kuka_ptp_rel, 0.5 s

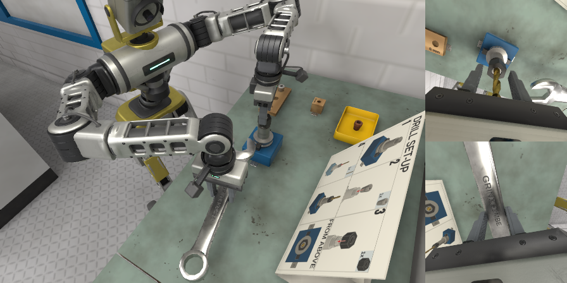R joints 106 24 -99 70 -76 93 -71, 537 -135 150, 0 -1 -100, -90 -45 0, 37. L joints 110 35 -96 99 107 -94 92, 436 132 169, -1 1 -100, 48 -88 -1, 52. Torso joints 354. Base. Camera 807 -340 713, -55 39 -74, 66 74 -9

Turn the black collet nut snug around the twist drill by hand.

R: PTP_REL {A1 0.02, A2 -0.02, A3 0.00, A4 0.03, A5 0.00, A6 0.01, A7 0.05}
R: GRIP(27.5)
L: PTP_REL {A1 -1.11, A2 0.46, A3 -0.20, A4 0.74, A5 -0.80, A6 1.21, A7 0.25}
L: GRIP(12.1)
